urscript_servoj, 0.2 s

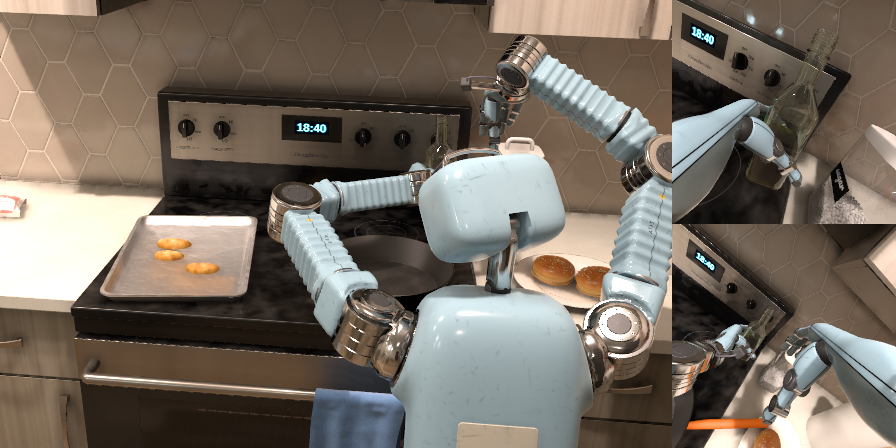R joints 137 53 -66 82 81 -97 58, 599 -31 290, 0 0 -100, 100 0 0, 108, tips 16 23 126, 25 155 127, 7 155 127, -11 156 122, -28 156 103. L joints 108 58 -80 92 35 -49 146, 788 36 120, 43 -78 -45, -88 -48 0, 67, tips 16 -39 129, 24 -122 128, 6 -124 128, -11 -128 122, -28 -125 106. Torso joints 227. Camera -876 166 707, 92 7 -39, 9 -100 3
servoj([2.3910, 0.9247, -1.1443, 1.4355, 1.4070, -1.6944, 1.0168]) # right
rq_move(0) # right
set_thumb([0.016, 0.023, 0.126]) # right
set_index([0.025, 0.155, 0.127]) # right
set_middle([0.007, 0.155, 0.127]) # right
set_ring([-0.011, 0.156, 0.122]) # right
set_little([-0.028, 0.156, 0.103]) # right
servoj([1.8803, 1.0173, -1.4010, 1.6120, 0.6139, -0.8485, 2.5396]) # left
rq_move(96) # left
set_thumb([0.016, -0.039, 0.129]) # left
set_index([0.024, -0.122, 0.128]) # left
set_middle([0.006, -0.124, 0.128]) # left
set_ring([-0.011, -0.128, 0.122]) # left
set_little([-0.028, -0.125, 0.106]) # left
set_torso([0.227])

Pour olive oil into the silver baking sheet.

servoj([2.3914, 0.9250, -1.1439, 1.4378, 1.4072, -1.6950, 1.0184]) # right
servoj([1.8890, 1.0858, -1.4028, 1.6772, 0.6559, -0.8799, 2.4993]) # left
rq_move(131) # left
set_thumb([0.017, -0.053, 0.130]) # left
set_index([0.024, -0.108, 0.126]) # left
set_middle([0.006, -0.116, 0.126]) # left
set_ring([-0.011, -0.125, 0.122]) # left
set_little([-0.028, -0.124, 0.106]) # left
